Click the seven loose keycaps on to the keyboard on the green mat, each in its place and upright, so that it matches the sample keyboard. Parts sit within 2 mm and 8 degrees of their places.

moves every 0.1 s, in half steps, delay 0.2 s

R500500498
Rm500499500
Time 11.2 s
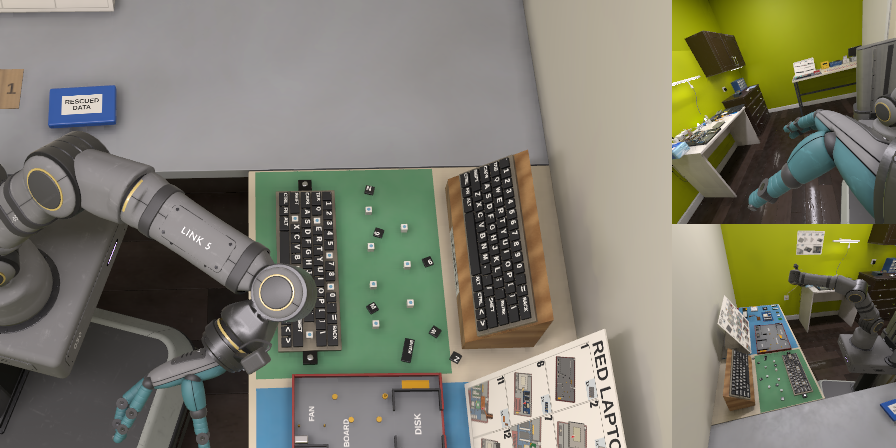C564 R456758307485548414402501518081t513490603i518589604m503589605e423746385

Ri498500500m500484499
Ri496500500m500463488
Ri496500500m501453468
Ri497500500m502465463
hold
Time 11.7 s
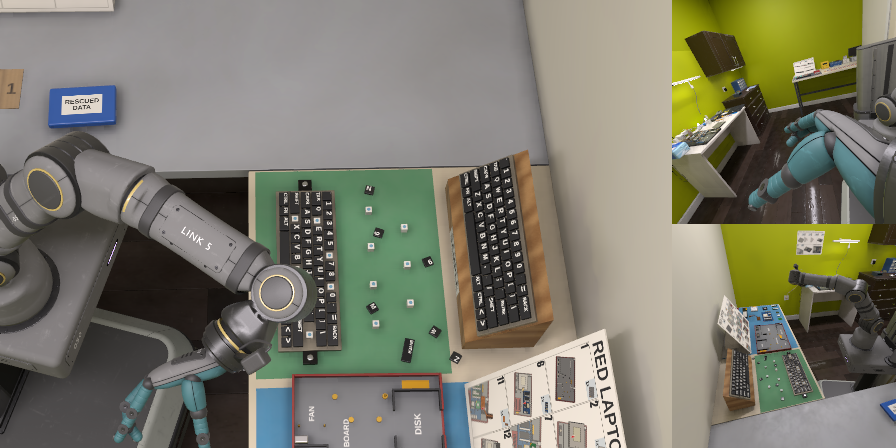C564 R456758307485548414402501518073t513490603i515589604m503562599e423746385

Rm501496488
Rm500498494
Rm500500496
R507510509502494500500t500506501i500495501m500500497
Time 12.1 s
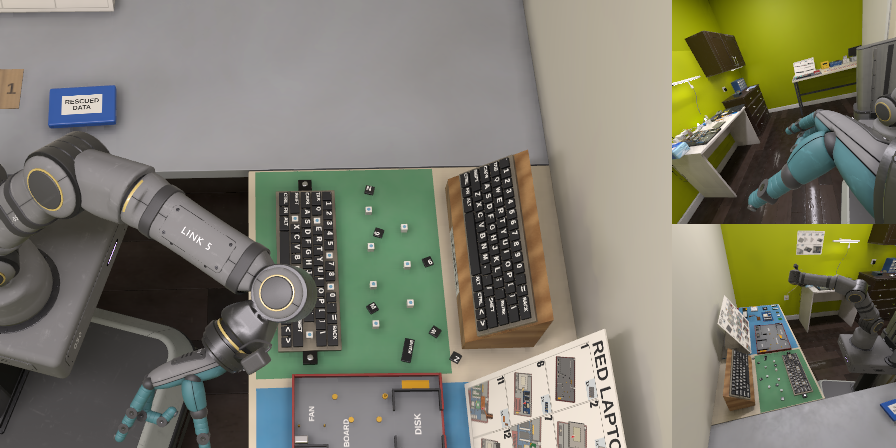C564 R456758307485548414402501518061t513490603i513589604m505537566e423746385

R519526525506486499500t500509500i500490498e494498531
R538550548512472500500t500512495i500487493e490498557
R553572570516460498500t500513488i500487486e489504581
R563588583518452500500t500511487i500489489e482504586
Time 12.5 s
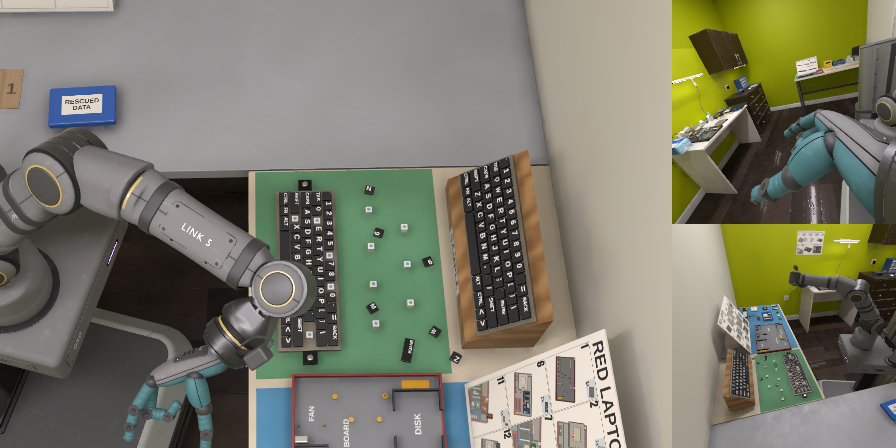C564 R458760309488550414401501514049t513497604i513580604m505536563e423745386

R568598590518448500500t500511491i500490494
R570602592518446502500t501511496i501490499
R572604595518446502500t501510499i501495500
R572606595516444504500t501504500i501495500
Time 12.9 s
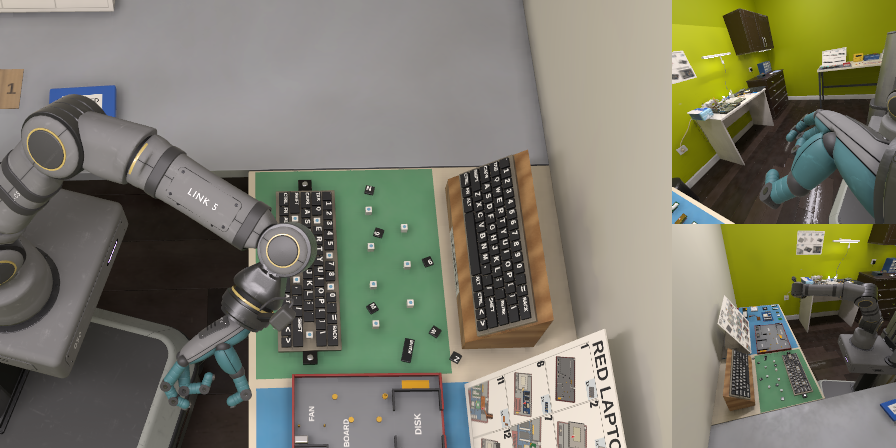C564 R468774322509557418401500489026t513512591i513565592m505536562e421746398

R572606595514444504500t500501500
R572606593512444504500
R572606593510444503500t500501500e497526550
R572608593507446505500t500500499i500498499e502544571
